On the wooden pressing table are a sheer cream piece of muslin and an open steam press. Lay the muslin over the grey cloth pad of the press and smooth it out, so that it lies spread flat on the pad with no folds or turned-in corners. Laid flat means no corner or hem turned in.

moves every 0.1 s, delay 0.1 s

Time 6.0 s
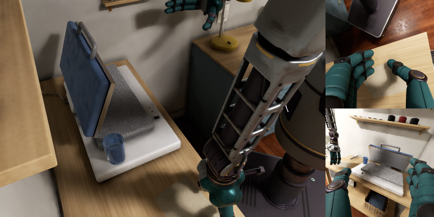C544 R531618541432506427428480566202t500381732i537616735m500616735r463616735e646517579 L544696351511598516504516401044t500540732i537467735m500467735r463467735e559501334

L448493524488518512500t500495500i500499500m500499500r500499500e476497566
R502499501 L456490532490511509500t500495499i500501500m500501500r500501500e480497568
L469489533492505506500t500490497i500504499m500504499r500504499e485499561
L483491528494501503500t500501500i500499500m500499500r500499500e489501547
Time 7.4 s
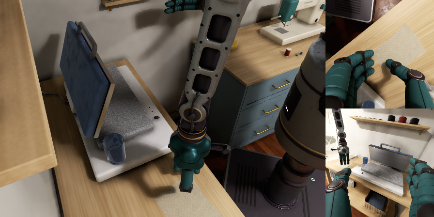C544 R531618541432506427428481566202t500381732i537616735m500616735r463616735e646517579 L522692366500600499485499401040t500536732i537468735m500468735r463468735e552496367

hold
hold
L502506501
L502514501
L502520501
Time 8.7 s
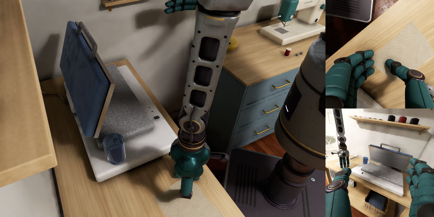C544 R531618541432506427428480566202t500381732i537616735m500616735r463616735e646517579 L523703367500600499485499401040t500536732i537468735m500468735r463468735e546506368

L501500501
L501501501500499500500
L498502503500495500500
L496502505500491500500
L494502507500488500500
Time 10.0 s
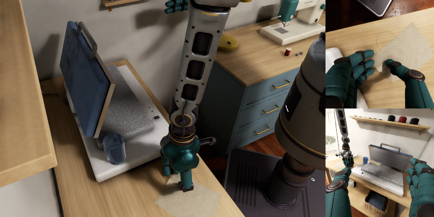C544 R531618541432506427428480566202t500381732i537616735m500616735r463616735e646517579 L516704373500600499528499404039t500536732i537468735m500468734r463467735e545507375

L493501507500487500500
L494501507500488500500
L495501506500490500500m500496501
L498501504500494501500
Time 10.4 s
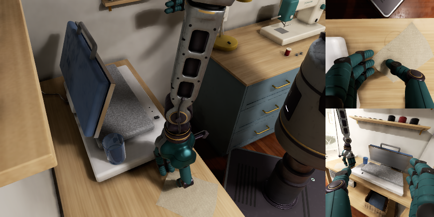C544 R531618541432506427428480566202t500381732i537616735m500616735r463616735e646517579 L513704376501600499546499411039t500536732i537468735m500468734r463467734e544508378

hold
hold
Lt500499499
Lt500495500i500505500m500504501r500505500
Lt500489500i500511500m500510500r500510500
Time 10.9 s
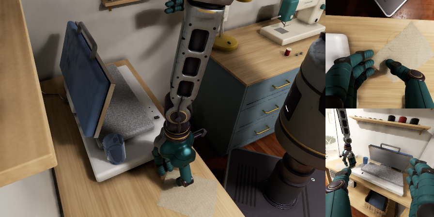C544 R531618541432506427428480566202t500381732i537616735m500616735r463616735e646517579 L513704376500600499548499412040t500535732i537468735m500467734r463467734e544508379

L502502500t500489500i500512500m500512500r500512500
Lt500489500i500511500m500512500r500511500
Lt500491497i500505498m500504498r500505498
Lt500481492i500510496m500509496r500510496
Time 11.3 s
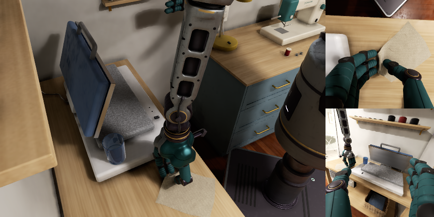C544 R531618541432506427428480566202t500381732i537616735m500616735r463616735e646517579 L513704376500600499548499412014t500523732i537481735m500480734r463480735e544508379

Lt500475489i500513495m500512495r500513495
Lt500481492r500510497
Lt500488495i500505498m500508498
Lt500492497i500501500m500509498r500500501
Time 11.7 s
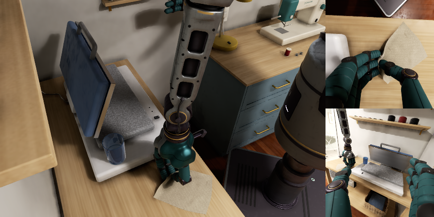C544 R531618541432506427428480566202t500381732i537616735m500616735r463616735e646517579 L513704376500600499548499412000t500510726i537493730m500483732r463492730e544509379

Lt500496499i500498502m500507499r500498502
Lt500498500i500497502m500506499r500497502
Lt500499500i500497502m500506499
Lt500499500m500505499r500498501
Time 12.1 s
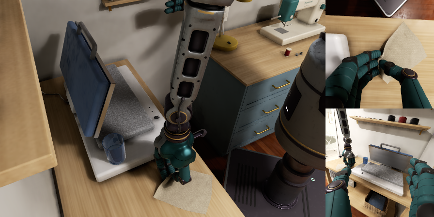C544 R531618541432506427428480566202t500381732i537616735m500616735r463616735e646517579 L513704376500600499548499412000t500511728i537490732m500483733r463490732e544508378

L501501500t500500501i500498501r500498501
Lt500500501m500504500
Lt500500501i500499501
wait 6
L501493502499500503500
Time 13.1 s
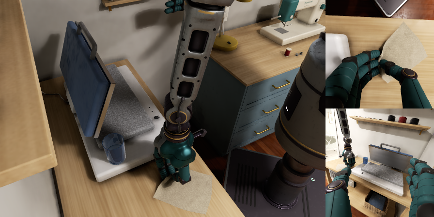C544 R531618541432506427428480566202t500381732i537616735m500616735r463616735e646517579 L513704376500600499547500412000t500513729i537489733m500485734r463488733e544508378

L499485505499500507500
L498479509498500510500m500503499
L498476511498500511500
L497476513498499512500
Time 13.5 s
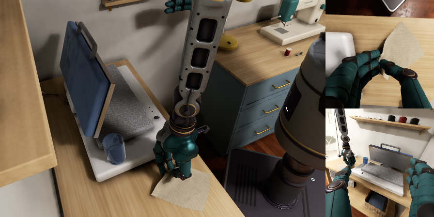C544 R531618541432506427428480566202t500381732i537616735m500616735r463616735e646517579 L511697379487599498547504412000t500513729i537489733m500485734r463488733e549501384

L496478513498499513500
L496479514498499513500
L496480513497499513500
L497482512497500511500
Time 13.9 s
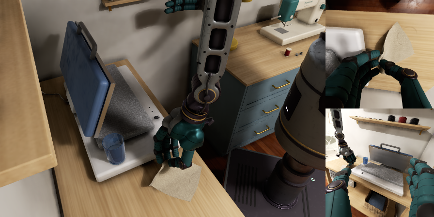C544 R531618541432506427428480566202t500381732i537616735m500616735r463616735e646517579 L508687384468595496547512413000t500513729i537489733m500485734r463488733e554494395

L498486510498500509500
L499492506499500506500
L500497502
hold
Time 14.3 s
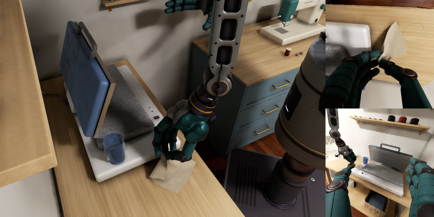C544 R531618541432506427428481566202t500381732i537616735m500616735r463616735e646517579 L507684387460591494546515412000t500513729i537489733m500485734r463488733e556493401

hold
hold
hold
hold
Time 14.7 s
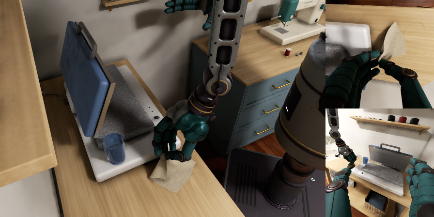C544 R531618541432506427428480566202t500381732i537616735m500616735r463616735e646517579 L507684387460591494546515412000t500513729i537489733m500485734r463488733e556493401

hold
hold
hold
hold
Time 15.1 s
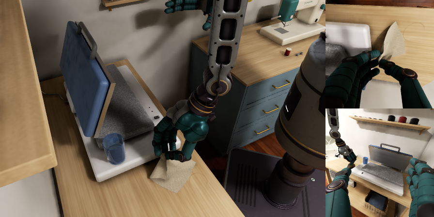C544 R531618541432506427428480566202t500381732i537616735m500616735r463616735e646517579 L507684387460591494546515412000t500513729i537489733m500485734r463488733e556493401

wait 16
L497497510501500501500
L491495520502499502500
L485492531503499502500
L482490537504500502500
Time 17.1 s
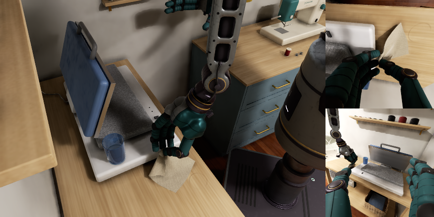C544 R531618541432506427428480566202t500381732i537616735m500616735r463616735e646517579 L503682394458591497546518413000t500513729i537489733m500485734r463488733e557492404

L482488539505500503500
L482487538505500504500
L482486537505500504500
L481486538505501504500
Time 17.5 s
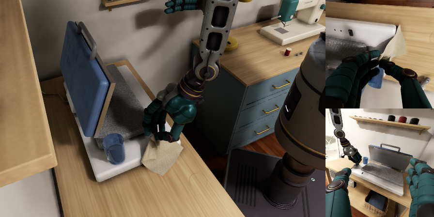C544 R531618541432506427428480566202t500381732i537616735m500616735r463616735e646517579 L495677410454589502546526415000t500513729i537489733m500485734r463488733e560490408

L481490539505501503500
L480495540505500502500
L480498539505500502500
L481499539505501502500
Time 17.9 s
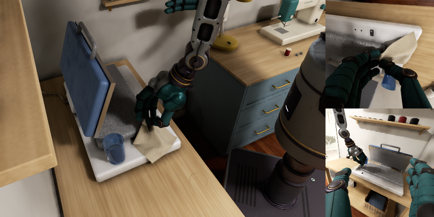C544 R531618541432506427428480566202t500381732i537616735m500616735r463616735e646517578 L487675424452588507545531417000t500513729i537489733m500485734r463488733e561491412

L481499539505501502500
L480500539504500502500
L480502540504500502500
L480503540504500501500
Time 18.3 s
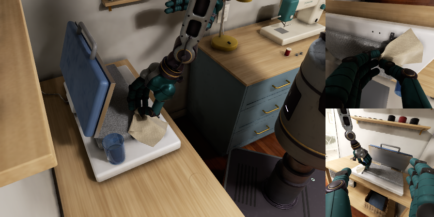C544 R531618541432506427428480566202t500381732i537616735m500616735r463616735e646517578 L476676443451586513545537419000t500513729i537489733m500485734r463488733e560496419

L480503538503500501500
L480503538503500501500
L481503538504500502500
L481503536
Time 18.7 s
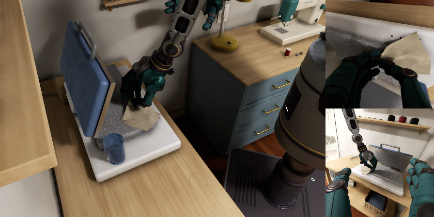C544 R531618541432506427428480566202t500381732i537616735m500616735r463616735e646517578 L467678459451585516545541421000t500513729i537489733m500485734r463488733e559503427

L484502529503500502500
L489501522
L496500511
hold
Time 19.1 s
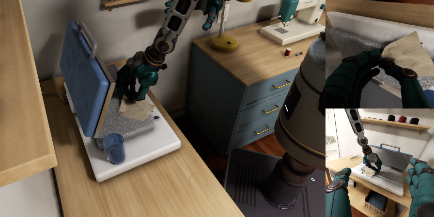C544 R531618541432506427428481566202t500381732i537616735m500616735r463616735e646517578 L461679469450585517545543422000t500513729i537489733m500485734r463488733e559508433

hold
hold
hold
L501499501
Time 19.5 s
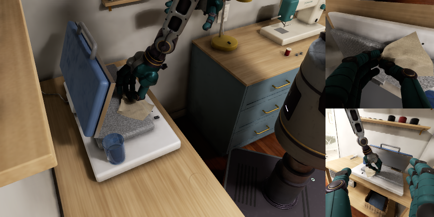C544 R531618541432506427428480566202t500381732i537616735m500616735r463616735e646517578 L461679469449584518545544422000t500513729i537489733m500485734r463488733e558507432

hold
hold
hold
R496504496497503496500t500503500i500497500m500497500r500497500 Lt500499500r500500501
R489509491493507492500t500509500i500491500m500491500r500491500 Lt500505501i500495501m500498500r500495501
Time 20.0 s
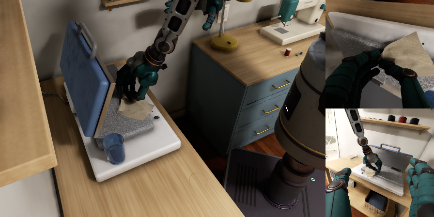C544 R530619541431506428428483568202t500382732i537616735m500616735r463616735e646517578 L461679469449584518545544422000t500513730i537489733m500485734r463488733e558508432

R481514485490512487500t500511500i500488500m500488500r500488500 Lt500514502i500487502m500490501r500487502
R477518482488515484500t500510500i500489500m500489500r500489500 L501497500t500519502i500482501m500485500r500483501
R474520478486517481500t500508499i500489499m500489499r500489499 L502489500
R473521477485517480500t500506499i500489499m500489499r500489499 L503480498501500499500m500493500
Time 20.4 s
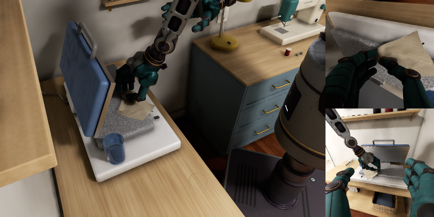C544 R519627534420511441442511581178t500394732i537600735m500600735r463600735e642516577 L461678469449584518545544422028t500529732i537473734m500472734r463472734e559506431

R472520477486518480500t500506500i500489500m500489500r500489500 L508476489503501498500t500504500
R472520477486518479500t500507500i500488500m500488500r500488500 L514479477505502497500
R471519475486518479500t500508500i500487500m500487500r500487500 L519486468507503497500
R471520476486518479500t500509500i500488500m500488500r500488500 L521492464508503496500
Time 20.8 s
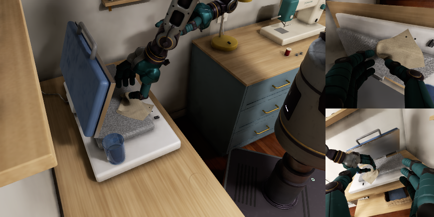C544 R508635526413522456467540585158t500401732i537587735m500587735r463587735e637515575 L465670463451584523545546423034t500533732i537470734m500470734r463470734e558499420

R471521478486517479500t500510499i500488500m500488500r500488500 L521496464509503495500e476505411
R472520479487517479500t500510499i500488500m500487500r500487500 L520496467509503495500e481509414
R471519480487517479500t500510500i500488500m500488500r500488500 L518497474508503496500e485513424
R471519478486517479500t500511500i500488500m500488500r500488500 L514497481506503497500e488516437
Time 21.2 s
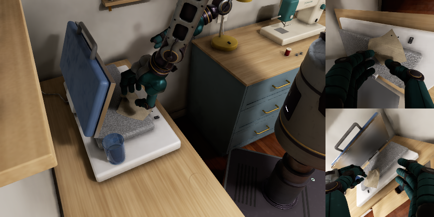C544 R493646516414542472507565576128t500414732i537570734m500570734r463570734e624512566 L474668447456583534544553428035t500533732i537470734m500470734r463470734e552495384

R470520478486518479500t500512500i500488500m500488500r500488500 L509499490504502497500e490516458
R470520478487518479500t500512500i500488500m500488500r500488500 Le492514476
R468519478487518479500t500512500i500488500m500488500r500488500
R468519478486518479500t500511500i500488500m500488500r500488500
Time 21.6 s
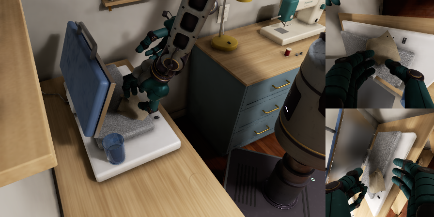C544 R482654507422559479540572557104t500425732i537557734m500557734r463557734e613511557 L476667444459583538544555429035t500533732i537470734m500470734r463470734e552496375

R469517478487517480500t500512500i500488500m500488500r500488500 L502499501
R473516479488516481500t500512500i500488500m500488500r500488500
R479511484492513486500t500512500i500488500m500488500r500488500
R486507490495509490500t500512500i500488500m500488500r500488500
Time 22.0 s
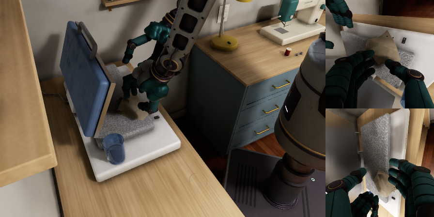C544 R468663497438576481571565527072t500441732i537541734m500540734r463540734e594510536 L476668444459583538544555429035t500533732i537470734m500470734r463470734e552496374

R494503496498505495500t500512500i500488500m500488500r500488500
Rt500512500i500488500m500489500r500489500
Rt500512500i500495500m500495500r500495500
Rt500512500i500496500m500496500r500496500
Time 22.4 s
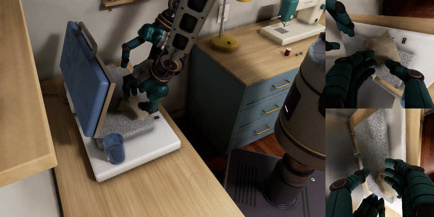C544 R467664496441579482575562523045t500454732i537527735m500528735r463528735e591509531 L476668444459583538545555429035t500533732i537470734m500470734r463470734e552496374

Rt500512500i500498500
R501500501t500512500
R502500502t500502500m500499500r500499500
Rt500508497i500494498m500494498r500494498 L502499503
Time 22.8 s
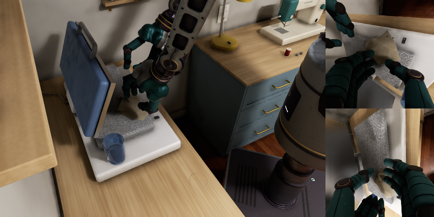C544 R467664496441579483575562523031t500467732i537526734m500526734r463526734e591509531 L476668444459583538545555429035t500533732i537470734m500470734r463470734e552496374

R503499502t500504500i500499500m500499500r500499500
Ri500501500
Rt500502501
R501499501t500504499i500498500m500498500r500498500
